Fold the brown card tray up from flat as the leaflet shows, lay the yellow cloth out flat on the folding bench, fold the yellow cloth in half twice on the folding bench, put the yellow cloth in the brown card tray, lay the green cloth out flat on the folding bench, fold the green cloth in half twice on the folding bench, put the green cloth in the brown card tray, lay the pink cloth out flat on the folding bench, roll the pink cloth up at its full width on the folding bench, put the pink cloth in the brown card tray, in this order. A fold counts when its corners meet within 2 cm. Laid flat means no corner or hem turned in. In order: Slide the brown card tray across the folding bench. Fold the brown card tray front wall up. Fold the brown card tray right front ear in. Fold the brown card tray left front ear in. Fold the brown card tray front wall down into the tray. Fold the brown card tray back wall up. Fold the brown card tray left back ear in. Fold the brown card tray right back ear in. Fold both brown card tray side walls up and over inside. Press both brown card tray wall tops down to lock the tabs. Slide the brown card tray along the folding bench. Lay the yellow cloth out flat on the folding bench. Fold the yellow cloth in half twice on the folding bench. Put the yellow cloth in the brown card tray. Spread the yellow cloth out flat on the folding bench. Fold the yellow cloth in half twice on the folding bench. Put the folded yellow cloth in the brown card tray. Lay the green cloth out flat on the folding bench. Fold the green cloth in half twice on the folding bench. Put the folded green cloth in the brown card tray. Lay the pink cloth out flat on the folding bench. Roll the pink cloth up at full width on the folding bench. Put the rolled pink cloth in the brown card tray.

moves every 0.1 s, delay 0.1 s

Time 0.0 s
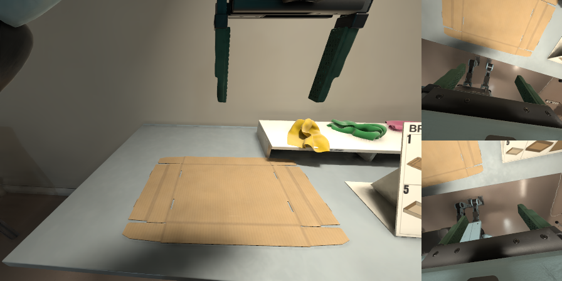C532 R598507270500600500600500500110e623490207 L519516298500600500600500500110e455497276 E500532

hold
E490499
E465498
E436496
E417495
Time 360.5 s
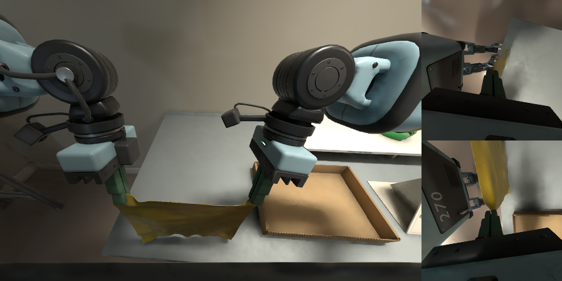C546 R521573280480591463496537593002e608533290 L458573280500593463500537593002e387506275 E500546

R499512522 L499510521501500500500
R500512526501500500500 L500511526501500500500
R501511526502500500500 L500511526
R501510525e497503502 L500511525502500500500e508503509
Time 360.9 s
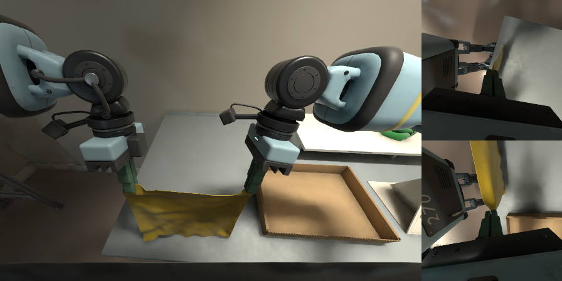C546 R521578289479591464496536593002e607537291 L458577289500593463500537593002e389510278 E500546

R501511525e496503502 L501511525
R501511525502500500500 L500512524
R500512525 L500514524501500500500
R500517526502501499500 L500518526503500500500
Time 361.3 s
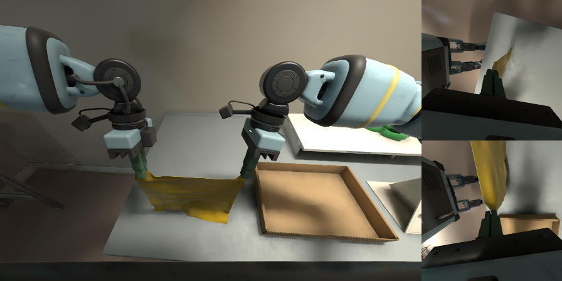C546 R521584301479592466496534594002e605540293 L458584301500594465500535594002e392513283 E500546

R501522526504501498500 L500523527504500500500
R501524525505500499500 L500525526504500500500
R502525524504500499500 L500524526505500500500
R502525524504500498500e494507504 L500524526505500500500
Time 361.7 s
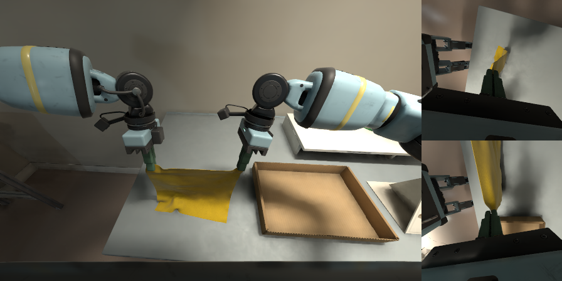C546 R521593312480593470497530595002e602544295 L458594312500595470500530595002e396518288 E500546

R502525525504500498500e492506505 L499525526504500500500e511510510
R501524527505500499500e491508504 L499525526504500501500
R501524527505501499500e490508504 L499524526505500501500
R500525527504501498500 L500525526505500500500
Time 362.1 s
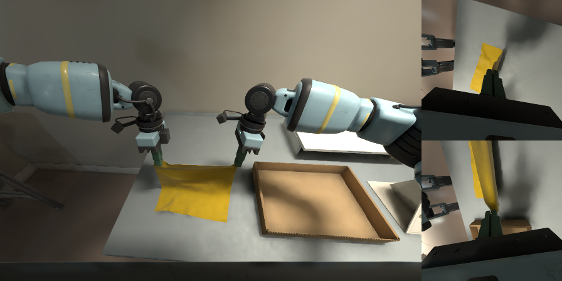C546 R522604323482595476498524597002e599548297 L458604324500597476500524597002e401523293 E500546

R500526526504500498500 L499526526504500500500
R499524526505500498500 L499524526504500500500
R501524526505500498500 L499524525504500500500
R501524525504500498500 L499524525505500500500
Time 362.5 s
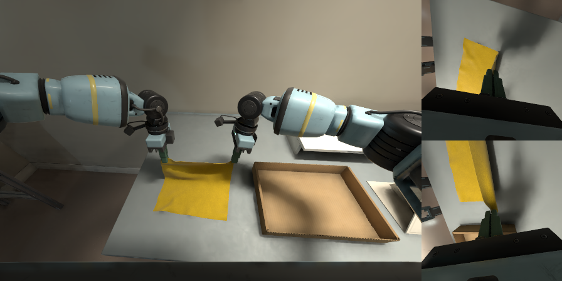C546 R522615335485597482499518598002e593552299 L458615335500598481501519598002e405530297 E500546

R501524524504501499500 L499524525505500501500
R500522521505501499500 L499522522505500501500
R500520518505500498500 L499520518505500500500
R500519516505500497500e488505503 L499519515505500500500
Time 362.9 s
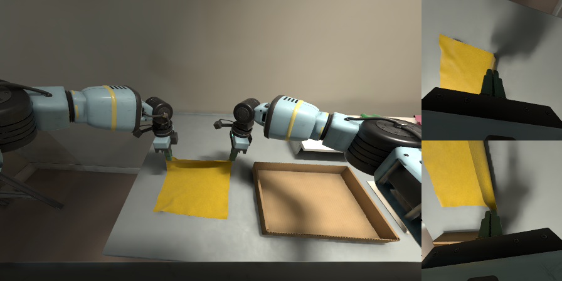C546 R522625345486598488500512599002e587557300 L458625345500599488501512599002e410538300 E500546

R500520515505501498500e490505502 L499520515505500500500
R500519515505501498500 L500520516505500500500
R501519516505500498500 L500520517505500500500
R500520516505500498500 L499520516505500500500
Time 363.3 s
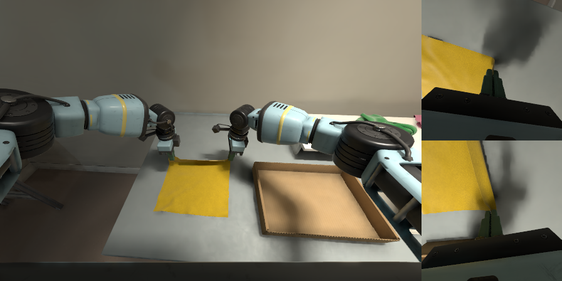C546 R522634351489599494500506600002e581560301 L458634352500600495501505600002e414544301 E500546

R500519514505500498500 L500518515505500500500
R500511509 L500510509
L500503503
hold
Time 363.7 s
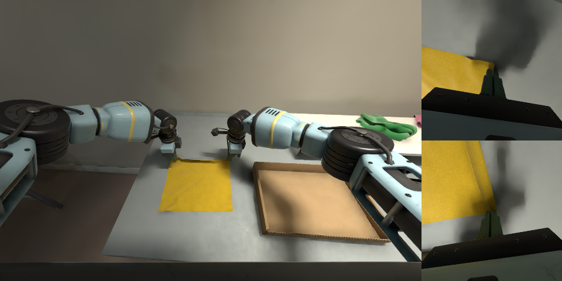C546 R522640356491600500500500600002e577564302 L458640357500600500501500600002e417549302 E500546

hold
hold
R500493499501501500500 L499492498502500501500
R500485497503501500500 L499485496503500501500
R500482495504500500500 L499482495503500500500
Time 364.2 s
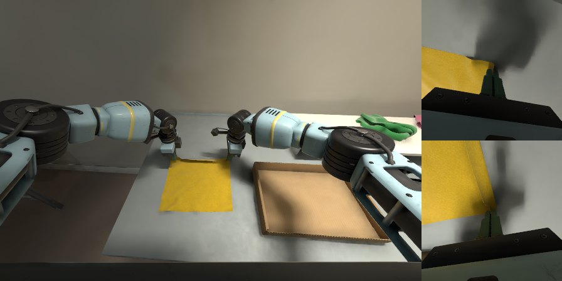C546 R521639356491600500501500600002e578563301 L458639356500600501501499600002e417548302 E500546

R500484494503500500500 L498483494502499500500e491482497
R500484495502500500500e510487500 L498483495503500500500e492481497
R500483494502500499500 L498483495503500500500e490484495
R500484491504500499500 L498484492503500500500e486489494
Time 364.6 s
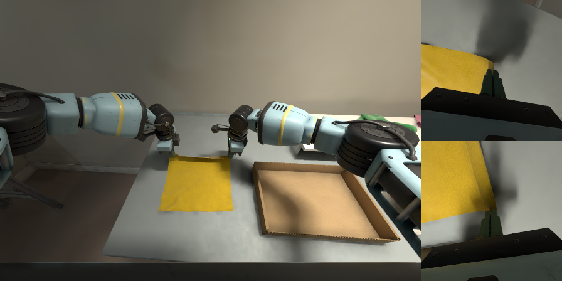C546 R521631354491599505501495600002e583558301 L458631354500600506501494600002e412540300 E500546

R500486488505500500500 L498486488504500500500e482492493
R501488485504500500500 L498487485505500500500e483491492
R501485486504501500500 L498485486505500500500
R500486487504501499500 L498486486504500501500
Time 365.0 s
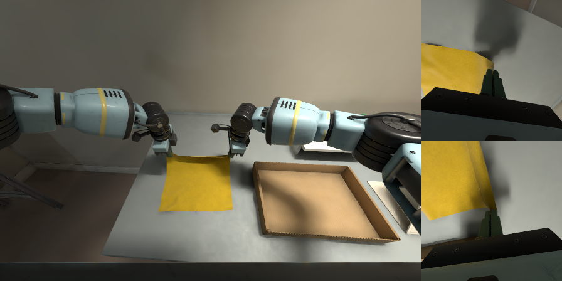C546 R521625349491599512501488599002e589554300 L457625349501599512501488599002e405535297 E500546

R500490486504500499500 L498490485504500501500
R501490485505500499500 L498490484505500500500
R501493482505500499500 L499493482505500500500e486495492
R501495481506501500500 L498495482506499501500e485501492
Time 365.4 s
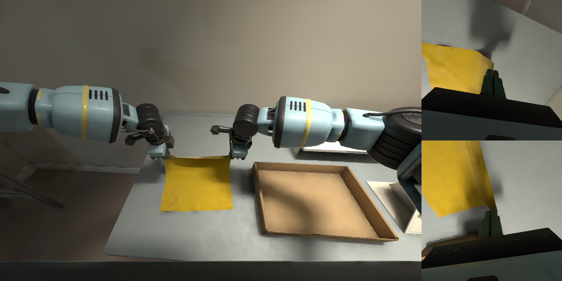C546 R521620343491598519501481598002e594550299 L457620343501598519501481598002e400530294 E500546

R501495481506501500500 L498495482506499501500
R501494481506500499500 L499494482506500500500
R501497482505500499500 L498497482505500500500
R501497490 L498498489503500501500
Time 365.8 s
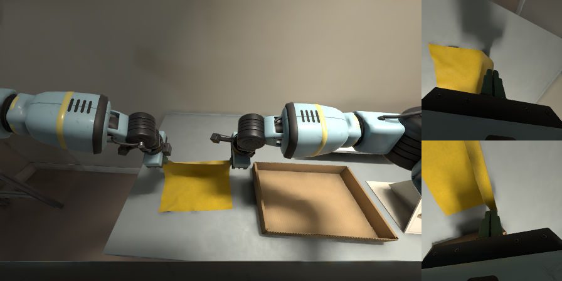C546 R521618334491596528502472596002e598549297 L457618335501596528500472596002e394530291 E500546

L499499497501500501500
R501501500
hold
hold
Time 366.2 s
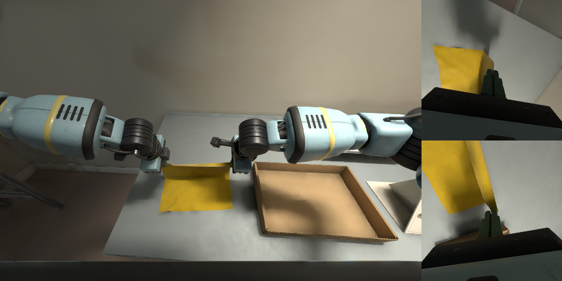C546 R521617332490595530502470595002e599548297 L456617332501595531501469595002e392529290 E500546

hold
hold
R501501499501500499500 L499501499
R500503493502500499500 L499503492502499501500
R500505486503501499500 L499505485504499501500
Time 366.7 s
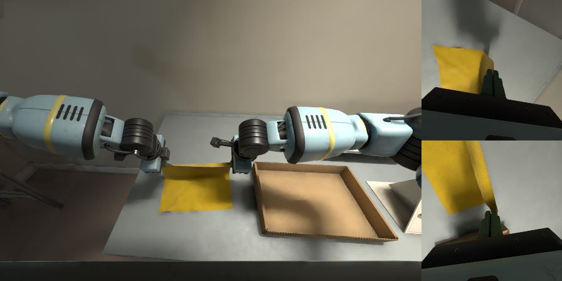C546 R521617332491595531502469595002e599548297 L456617332501595531501469595002e392529290 E500546

R500506484504501499500 L500506481504500500500
R500506484505500499500 L500505481504500500500
R500505484505500500500 L499506481505500500500
R501506484504501500500 L499507481505500501500e492516498
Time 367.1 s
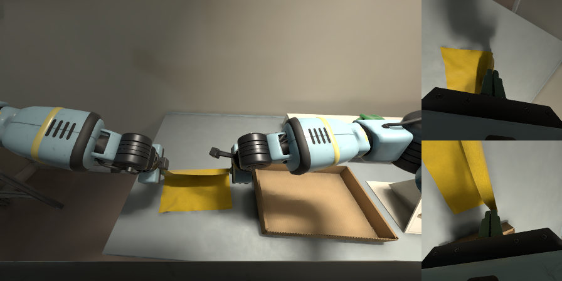C546 R520619325491593537502463593002e600550296 L457619325501593537500463593002e390531289 E500546

R501509485504500500500 L499510482504500501500e494519500
R501512486504500499500e498507502 L499513484504500500500
R501513487504501499500 L500513485504500500500
R500512488504500500500 L500512485504500500500
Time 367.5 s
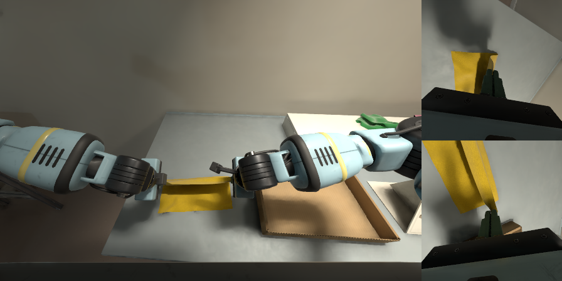C546 R520622318491590543502457590002e600553296 L456622316501590543501457590002e388537288 E500546

R501515487503500500500 L499514484503500501500
R501514487503501499500 L499514485503499501500
R500513489503500499500 L499513488503499500500e499520500
R500512493503500500500 L498513492502500500500e496523497
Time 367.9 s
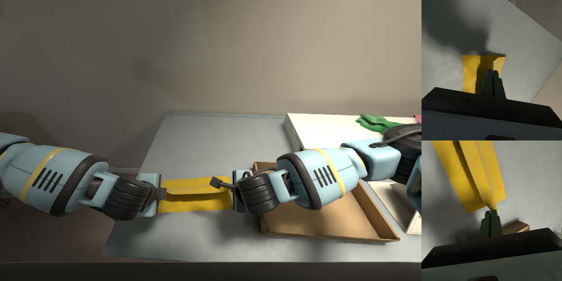C546 R520628312491588547503453588002e599558296 L456628310500588548500452588002e388543289 E500546

R501512494 L498513493502500501500e498519497
R501512493501500499500 L499512493502500501500e501515499
R501512494502500499500 L499512493502500500500e502512501
R501515493502501499500 L499514493501500500500e502513501
